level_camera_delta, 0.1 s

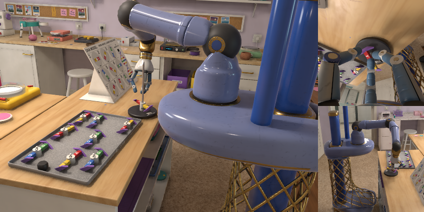R -64 420 1211, -8 96 -28, 96 0 -28, 20, tips 0 -30 147, 10 6 147, -10 6 147. Base. Camera 1270, 2 38 93, 100 -4 0

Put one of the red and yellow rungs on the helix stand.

R499501497500473500499t500500500i500500500m500501501 B500500500
